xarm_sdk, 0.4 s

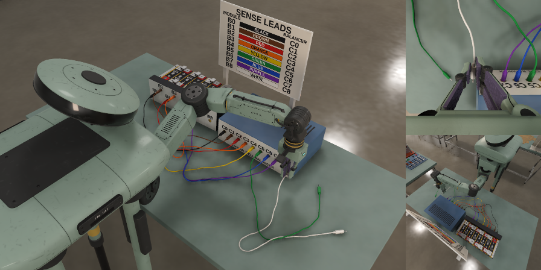R 659 -301 98, 4 -1 -100, 1 100 -1, 10. Base. Camera -272 -708 1138, 56 49 -67, 66 -75 0
arm.set_servo_cartesian([658.8, -300.9, 97.5, -179.6, 2.2, 179.3])
arm.set_gripper_position(71)
base.move(0.0, 0.0, 0.0)

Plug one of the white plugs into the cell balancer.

arm.set_servo_cartesian([662.6, -254.5, 71.4, -180.0, 1.6, 181.2])
arm.set_gripper_position(2)
